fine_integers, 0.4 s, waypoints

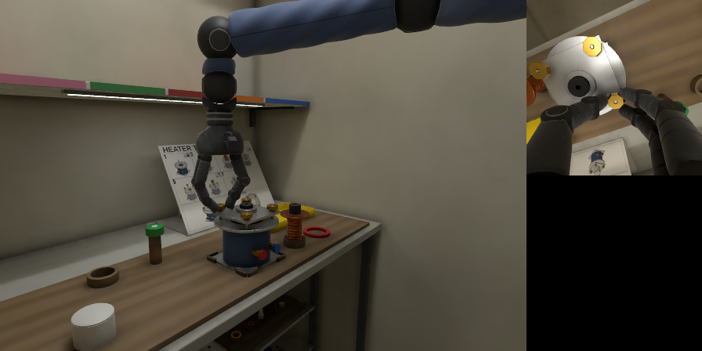R 920 -156 158, 0 0 -100, 42 91 0, 18, tips 0 -21 177, 15 19 178, -15 19 179. Base. Camera 369 310 344, 66 -73 -17, -74 -67 1
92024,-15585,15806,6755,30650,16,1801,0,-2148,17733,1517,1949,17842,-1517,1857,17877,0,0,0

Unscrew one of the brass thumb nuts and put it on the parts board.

92005,-15557,15789,6213,30738,-21,0,0,-423,17024,1517,731,17338,-1517,843,17379,0,4,8
